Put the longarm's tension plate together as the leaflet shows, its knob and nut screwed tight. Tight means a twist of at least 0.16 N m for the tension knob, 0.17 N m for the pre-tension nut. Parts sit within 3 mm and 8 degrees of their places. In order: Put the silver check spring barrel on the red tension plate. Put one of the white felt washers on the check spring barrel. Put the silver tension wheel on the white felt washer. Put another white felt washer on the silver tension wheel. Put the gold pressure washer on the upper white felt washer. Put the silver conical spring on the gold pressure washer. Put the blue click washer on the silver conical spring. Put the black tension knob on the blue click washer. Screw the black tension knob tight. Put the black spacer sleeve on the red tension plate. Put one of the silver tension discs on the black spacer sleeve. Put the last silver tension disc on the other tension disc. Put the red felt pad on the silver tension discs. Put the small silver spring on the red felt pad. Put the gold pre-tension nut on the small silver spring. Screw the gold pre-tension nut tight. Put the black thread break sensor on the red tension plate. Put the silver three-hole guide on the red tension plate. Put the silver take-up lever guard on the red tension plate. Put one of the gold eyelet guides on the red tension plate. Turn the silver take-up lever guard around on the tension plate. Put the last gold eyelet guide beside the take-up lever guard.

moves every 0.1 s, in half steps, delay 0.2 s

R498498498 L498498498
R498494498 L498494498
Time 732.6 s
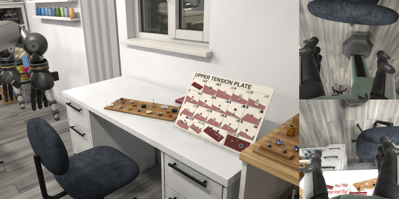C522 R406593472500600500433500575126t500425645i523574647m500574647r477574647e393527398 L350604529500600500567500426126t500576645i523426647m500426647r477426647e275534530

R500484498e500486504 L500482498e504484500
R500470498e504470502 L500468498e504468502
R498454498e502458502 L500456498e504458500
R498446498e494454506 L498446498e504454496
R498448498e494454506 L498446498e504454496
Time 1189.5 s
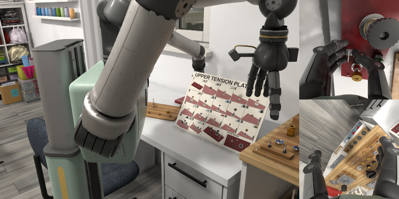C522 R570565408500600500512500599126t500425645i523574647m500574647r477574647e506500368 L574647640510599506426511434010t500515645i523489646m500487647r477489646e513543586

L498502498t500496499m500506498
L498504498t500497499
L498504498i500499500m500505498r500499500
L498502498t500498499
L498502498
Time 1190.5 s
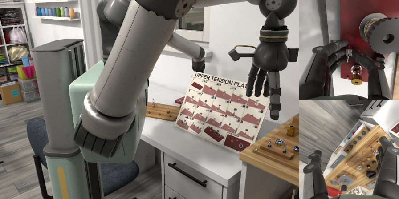C522 R570565408500600500512500599126t500425645i523574647m500574647r477574647e506500368 L573649640510599506426511434010t500514645i523489646m500487647r477489646e513544586

Lt500496499
Lt500497499i500499500
Lt500498499m500507498
Lm500506498
L498500500r500499500
L498496500t500497499m500508497r500500499
L498494498t500495499i500501500m500509497r500501500
L498494498t500493498r500502500
Li500502499r500502499
L498494498
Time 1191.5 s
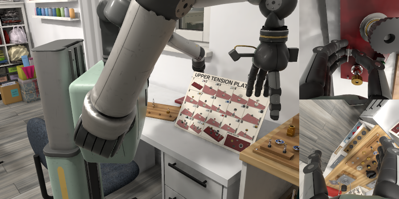C522 R570565408500600500512500599126t500425645i523574647m500574647r477574647e506500368 L573649640509599506426511434010t500514645i523489646m500487647r477490646e513544586

Lt500495498m500508497r500499500
Lt500497499i500499500m500507497
Lt500498499m500505498r500499501
Lt500499500i500500501m500502500r500501500
Lt500499500i500501500m500499500
Lt500500499i500500499r500500499
Lt500500499i500499499m500499499r500499499
Lt500501500i500498500m500499500r500498500
Lt500503500i500496501m500497500r500496500
Lt500507500i500492501m500494500r500492501
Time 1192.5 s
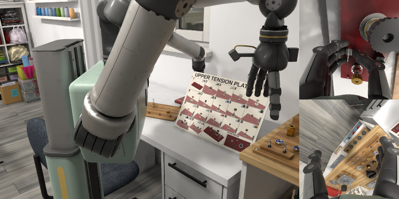C522 R570565408500600500512500599126t500425645i523574647m500574647r477574647e506500368 L573649640509599506426511434013t500515645i523490645m500485648r477491645e513544586

Lt500508499i500490501m500493499r500490501
Lt500506500m500495499r500492501
Lr500495501
Lm500499500
hold
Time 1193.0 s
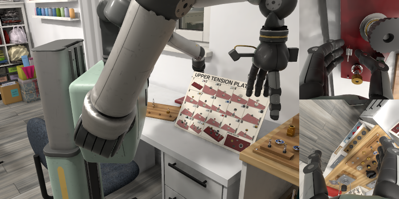C522 R570565408500600500512500599126t500425645i523574647m500574647r477574647e506500368 L574649640509599506426511434027t500523645i523480646m500478647r477480646e513544586

Li500499500r500499500
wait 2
L498488498t500503500i500496500m500497500r500496500
L498478498t500507500i500493500m500494500r500493500
L498466496t500510500i500490500m500491500r500490500e502480492
L498456496t500511500i500489500m500489500r500489500e502474488
L496444496t500512500i500489500m500489500r500489500
L492438496500502500500t500511500i500490500m500490500r500490500
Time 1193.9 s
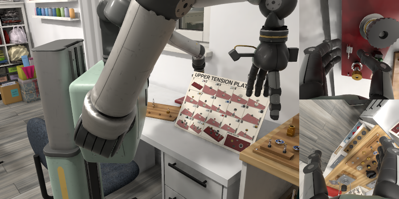C522 R570565408500600500512500599126t500425645i523574647m500574647r477574647e506499368 L574645640510599506426511434039t500529645i523472646m500472647r477472647e513541585

L482444497500512500500
L472458497500522502500
L462476493500530502500
L458484491502536502500
L454490490502536502500
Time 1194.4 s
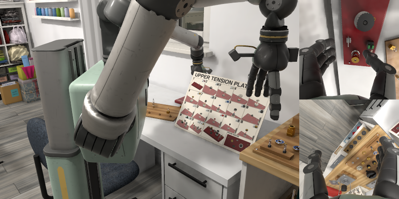C522 R570565408500600500512500599126t500425645i523574647m500574647r477574647e506499368 L570632639510599506420511441065t500542645i523459646m500460647r477460647e509533582

L456490490500536502500
L456492490500538502500e484476489
L456492492502538502500
L456492492502536502500
L456490492500536502500
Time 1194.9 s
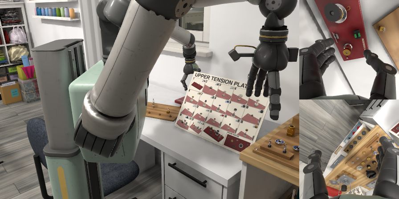C522 R570565408500600500512500599126t500425645i523574647m500574647r477574647e506499368 L559629637510599503405510472066t500543645i523459646m500459647r477459647e501525580

L454490492500536502500
L454494490502536502500
L456496492502536502500
L456498492500536504500
L454498494500536504500
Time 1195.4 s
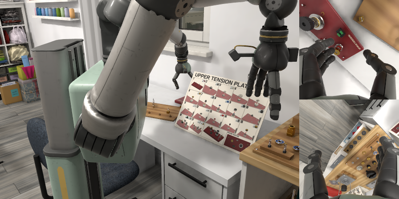C522 R570565408500600500512500599126t500425645i523574647m500574647r477574647e506499368 L547628635509600502401509506066t500543645i523459646m500459647r477459647e495519577

L454500492502536502500
L454502492502536502500
L456502490500536502500e502486488
L454502492500536502500
L454502496502536502500
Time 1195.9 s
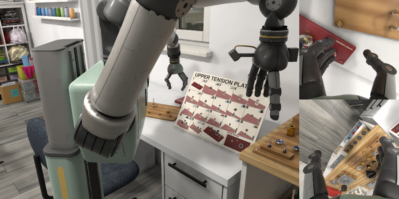C522 R570565408500600500512500599126t500425645i523574647m500574647r477574647e506499368 L535628633507600500408506540066t500543645i523459646m500459647r477459647e491515574

L454504494502536502500
L454502494502536502500
L452502494502536502500
L454502494500536502500
L454500492500536502500
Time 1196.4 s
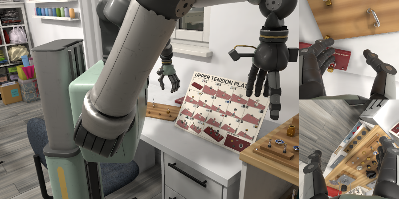C522 R570565408500600500512500599126t500425645i523574647m500574647r477574647e506499368 L523630632505600499427504569066t500543645i523459646m500459647r477459647e491511571

L454500492502536502500
L452502492502536502500
L452502492502538502500e512496492
L454502492502538502500
L456506492500536502500
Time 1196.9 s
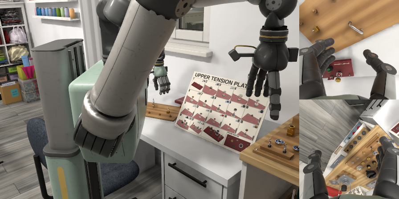C522 R570565408500600500512500599126t500425645i523574647m500574647r477574647e506499368 L510631630503600499455502589066t500543645i523459646m500459647r477459647e490509568

L468516493500532502500
L480526495502530502500
L490530496502524502500
L496528498500520502500
L498522498500514500500
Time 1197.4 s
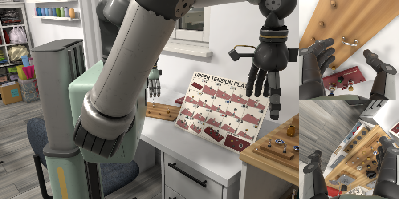C522 R570565408500600500512500599126t500425645i523574647m500574647r477574647e506499368 L501634629501600500486500599066t500543645i523459646m500459647r477459647e493509568

L498514498500508500500
L498504498502504500500
hold
hold
hold
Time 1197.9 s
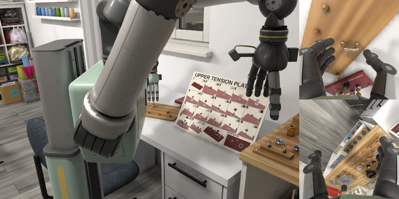C522 R570565408500600500512500599126t500425645i523574647m500574647r477574647e506500368 L500640628500600500498500600066t500543645i523459646m500459647r477459647e495512570

L498500500
L498504500498500500500
L498510500
L498514500498500500500
L500516500
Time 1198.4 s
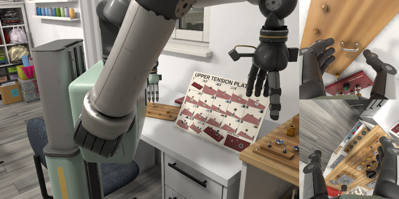C522 R570565408500600500512500599126t500425645i523574647m500574647r477574647e506499368 L500641629500600499498501600066t500543645i523459646m500459647r477459647e495513571

L500518500498500498500
L500518500
L500514500498498500500
L500508500
L500506498498500500500
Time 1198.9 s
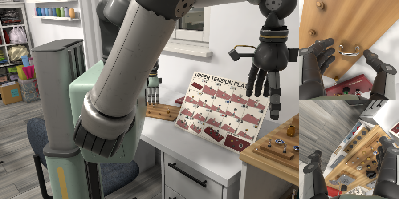C522 R570565408500600500512500599126t500425645i523574647m500574647r477574647e506500368 L501646629500600498498502600066t500543645i523459646m500459647r477459647e495516574

L498502498
hold
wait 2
Lt500497500i500504500m500503500r500504500
Lt500493500i500507500m500507500r500507500
Lt500490500i500510500m500510500r500510500
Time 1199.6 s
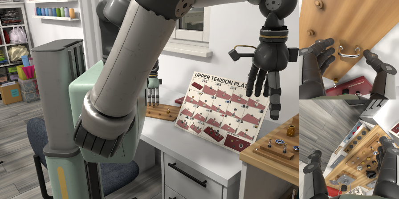C522 R570565408500600500512500599126t500425645i523574647m500574647r477574647e506500368 L501647629500600496498504600066t500543645i523459646m500459647r477459647e495518576

Lt500498499i500501500m500501499r500501500
Lt500493499i500504500m500504499r500504500
Lt500498500i500502500m500503500
Lt500498500i500501500m500501500r500501500
Lt500494499i500503500m500503500r500503500
Lt500489498i500506499m500506499r500506499
